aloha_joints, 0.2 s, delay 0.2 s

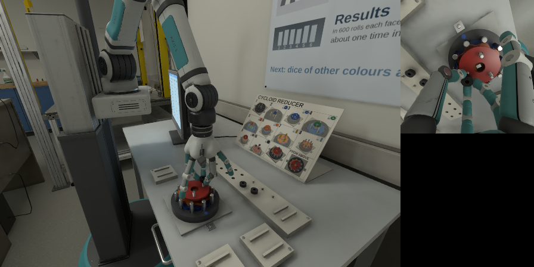R joints 58 35 120 -1 25 -166, 294 -376 97, 0 0 -100, -31 95 0, 19, tips 0 -16 146, 91 -29 145, 10 14 146, -11 15 146, -90 -29 145. Torso joints 671. Base. Camera 162 -835 436, 25 90 -37, 96 -28 -3
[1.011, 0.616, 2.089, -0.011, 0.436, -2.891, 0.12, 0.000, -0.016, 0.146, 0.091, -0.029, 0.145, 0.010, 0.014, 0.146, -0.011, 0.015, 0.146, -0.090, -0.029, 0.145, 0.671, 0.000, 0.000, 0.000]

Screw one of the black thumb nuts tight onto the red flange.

[1.015, 0.629, 2.087, 0.006, 0.422, -2.910, 0.02, 0.000, 0.000, 0.136, 0.091, -0.029, 0.145, 0.002, 0.002, 0.137, -0.002, 0.002, 0.138, -0.090, -0.029, 0.145, 0.671, 0.000, 0.000, 0.000]
